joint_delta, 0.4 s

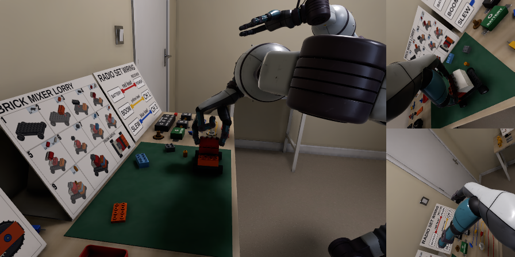R joints 112 120 -36 143 -115 75 -23, 482 -538 450, 97 7 -25, 1 -98 -22, 119, tips 21 -14 152, 30 130 154, 6 130 155. L joints 137 1 -96 100 60 -102 77, 678 -201 94, 8 42 -90, -98 18 0, 35, tips 21 -21 153, 22 -98 155, 9 -55 79. Torso joints 269. Base. Camera 825 539 414, -11 -93 -35, -99 11 4

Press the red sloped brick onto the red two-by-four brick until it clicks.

R498498500499498500500500 L493500494500493504502485t503467492i505534493m500500500 B500500500
